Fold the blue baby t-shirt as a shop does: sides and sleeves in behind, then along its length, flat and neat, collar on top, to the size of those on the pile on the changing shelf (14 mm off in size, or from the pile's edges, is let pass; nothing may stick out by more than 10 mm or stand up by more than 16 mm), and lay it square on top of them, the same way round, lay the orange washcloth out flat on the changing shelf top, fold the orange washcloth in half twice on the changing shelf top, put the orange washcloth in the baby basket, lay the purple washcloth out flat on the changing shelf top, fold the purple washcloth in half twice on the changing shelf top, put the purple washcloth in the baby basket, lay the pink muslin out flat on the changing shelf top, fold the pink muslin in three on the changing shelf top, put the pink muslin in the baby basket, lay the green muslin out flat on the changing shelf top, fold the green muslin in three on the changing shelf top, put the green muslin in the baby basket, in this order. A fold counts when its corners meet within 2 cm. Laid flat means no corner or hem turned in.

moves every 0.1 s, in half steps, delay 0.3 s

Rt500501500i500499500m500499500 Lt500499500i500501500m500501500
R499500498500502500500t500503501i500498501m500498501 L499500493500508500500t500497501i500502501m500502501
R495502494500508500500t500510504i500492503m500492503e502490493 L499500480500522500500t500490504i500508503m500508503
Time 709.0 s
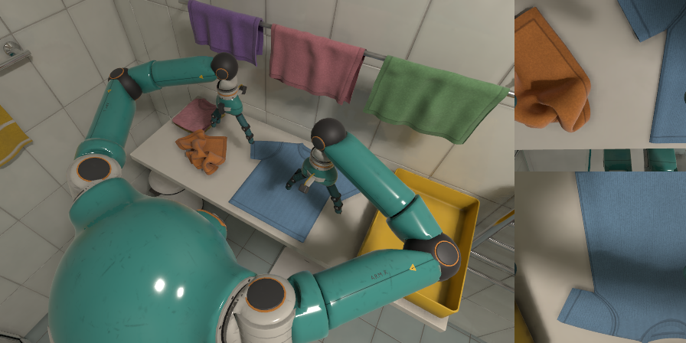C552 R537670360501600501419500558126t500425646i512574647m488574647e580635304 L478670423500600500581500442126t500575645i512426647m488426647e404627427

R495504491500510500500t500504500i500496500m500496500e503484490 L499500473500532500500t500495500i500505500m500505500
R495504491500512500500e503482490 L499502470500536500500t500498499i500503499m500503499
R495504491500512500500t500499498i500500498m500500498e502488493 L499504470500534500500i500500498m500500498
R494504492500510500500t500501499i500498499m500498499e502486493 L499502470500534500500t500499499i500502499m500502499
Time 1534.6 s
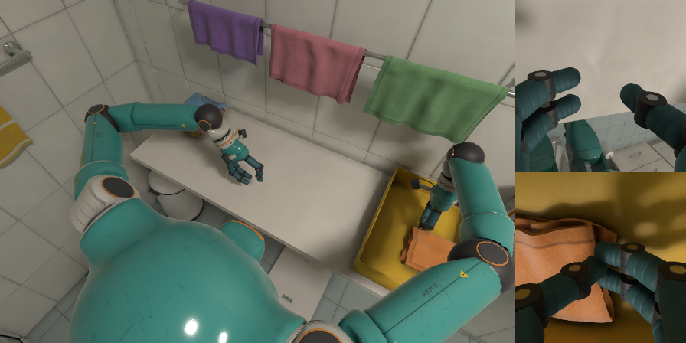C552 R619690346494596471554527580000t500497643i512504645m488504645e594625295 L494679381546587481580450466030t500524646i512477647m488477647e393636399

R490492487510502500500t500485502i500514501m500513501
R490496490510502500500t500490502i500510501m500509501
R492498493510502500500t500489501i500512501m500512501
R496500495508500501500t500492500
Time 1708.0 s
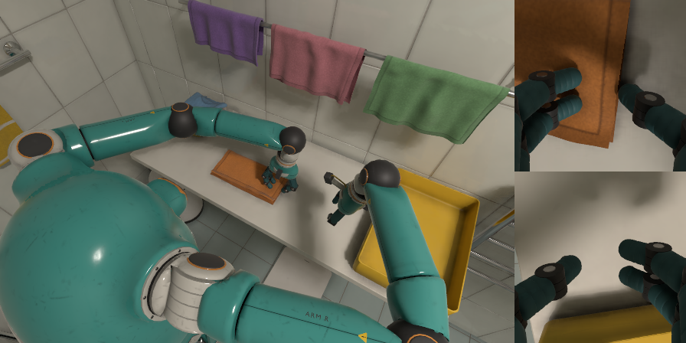C552 R551673349487596525555486582028t500477645i512522646m488522646e552616261 L514697385488599507586514451028t500523645i512478647m488478647e448635397

L498500501t500498499i500502499m500502499
Lt500493498i500506498m500506498
L498502501t500488496i500509497m500509497
L497502500t500489497i500509498m500509498
L497500500t500492497i500507498m500507498
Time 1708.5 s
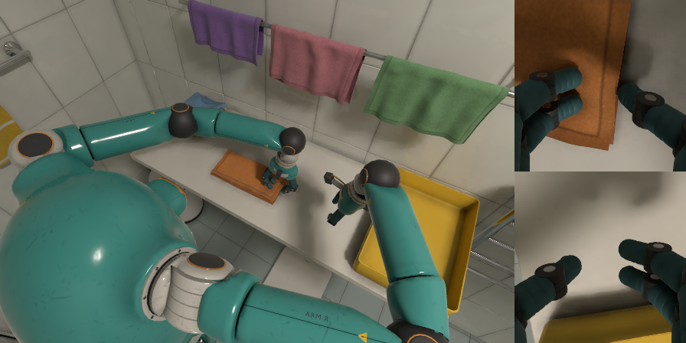C552 R551673349487596524555487582028t500477645i512522646m488522646e552616261 L514697385488599507586514451026t500522645i512479646m488479646e448635397

L498500501t500494498i500506499m500506499
L498500501t500495499m500505499
L497500502i500504499
Lt500495499i500504499m500504499
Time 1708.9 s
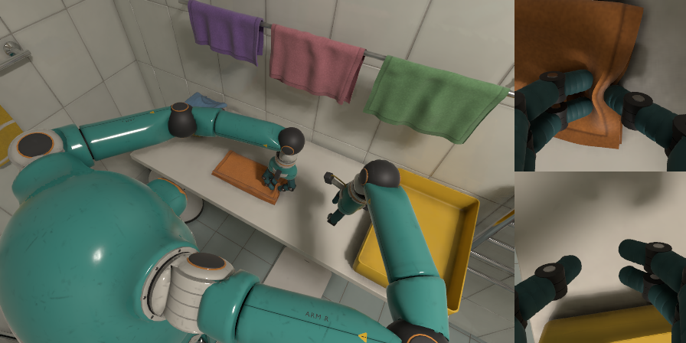C552 R551673349487596525555486582028t500477645i512522646m488522646e552616261 L513697385488599507586514451006t500511642i512488644m488488644e447635398

L498502501i500505499m500504499
L498502501t500494498m500504499
L497502502i500505499m500505499
Li500505499
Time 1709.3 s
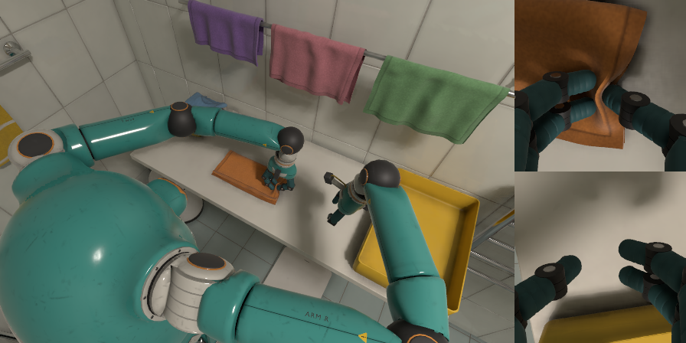C552 R551673349487596525555486582028t500477645i512522646m488522646e552616261 L513697385488599507586514451003t500510643i512489644m488490644e447635399

L498500501t500494498m500505499
Li500505499
Lm500505499
Lt500493497
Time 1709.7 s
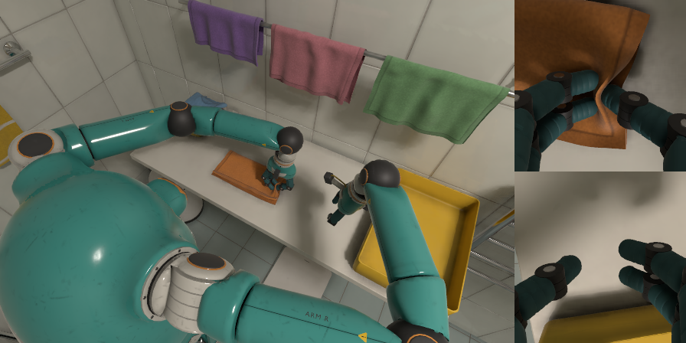C552 R551673349487596525555486582028t500477645i512522646m488522646e552616261 L513697386488599507586514451000t500509643i512492644m488492644e447635399

Li500505498m500506498
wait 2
L497492502495500491500
L492480503489500483500
L488474507487500480500
L488474507488500482500t500492497
L487476506489500483500
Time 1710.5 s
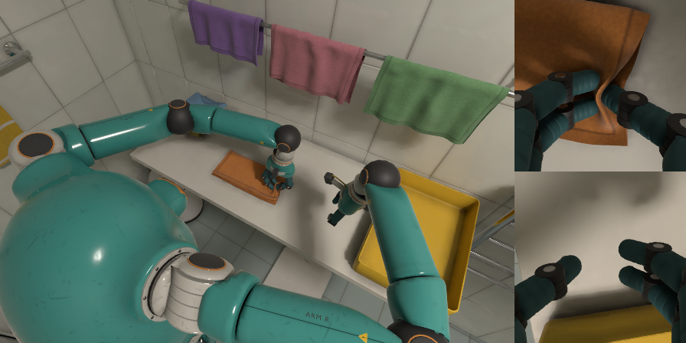C552 R552673349487596525555486582028t500477645i512522646m488522646e552616261 L512696386492600505586509450000t500509643i512492644m488492644e445635401

L487478506490500485500
L486476508492500486500i500506498
L483478511493500488500m500506498
L482478512490500487500
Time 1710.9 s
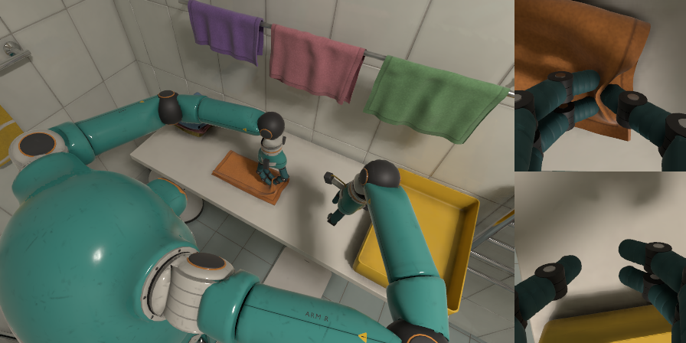C552 R551673349487596525555486582028t500477645i512522646m488522646e552616261 L510689387507600496586491450000t500509643i512492644m488492645e434636414

L480480511491500489500
L488486507495500494500t500491496
hold
hold
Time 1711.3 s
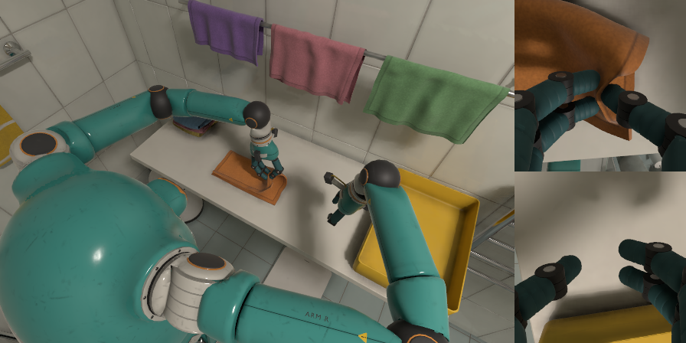C552 R551673349487596525555486582028t500477645i512522646m488522646e552616261 L506685389515598490585482451000t500509644i512492644m488492645e428636419

hold
L508510494505500506500
L515520490507500512500
L521524488510500515500
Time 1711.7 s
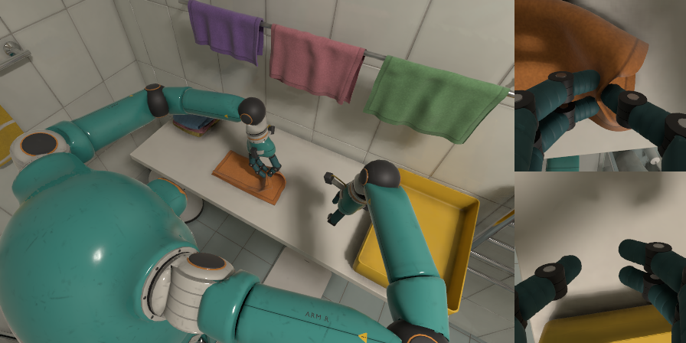C552 R552673349487596525555487582028t500477645i512522646m488522646e552616261 L505684390517598489585480451000t500509644i512492644m488492645e425637421

L520524489510500515500
L518522491510500515500
L514518492510500515500
L512516493510500513500
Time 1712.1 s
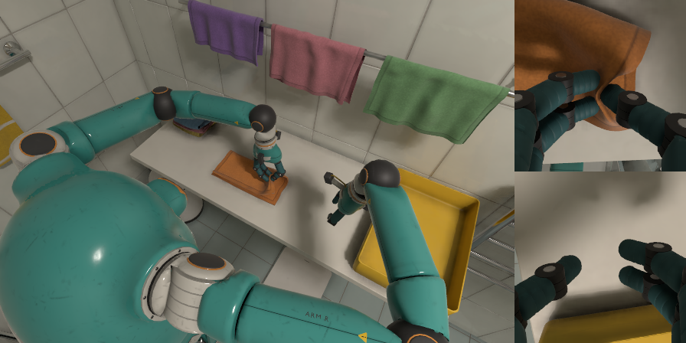C552 R552673349487596524555487582028t500477645i512522646m488522646e552616261 L509688388508599494586490450000t500509644i512492645m488492645e431636417

L511516494507500509500
L511516494506500508500
L511512494505500506500m500507498
L509510495505500506500
